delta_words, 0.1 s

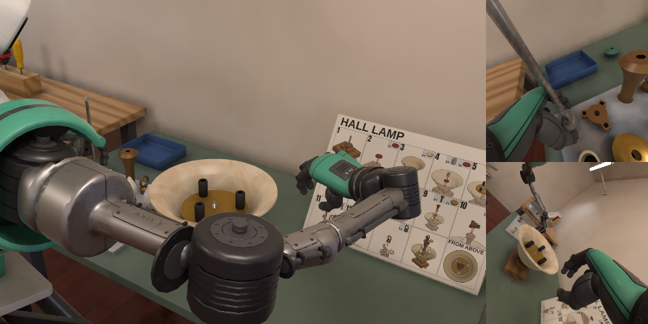R 138 512 826, -10 81 57, -62 -50 60, 28, tips 15 25 124, 24 68 125, 6 69 125, -10 40 66, -21 39 60. L -423 752 1371, 28 94 -19, -56 0 -83, 44, tips 15 -18 124, 24 -76 125, 6 -76 125, -10 -40 66, -21 -39 59. Base. Camera 1504, 1 47 88, 100 -1 0

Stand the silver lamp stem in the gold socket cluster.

R right 0 open 1t500500500i500500500m500500500r500500500l500500500 L left 1 near 1 close 11t500494500i500505500m500505500r500500499l500500500 B500500500
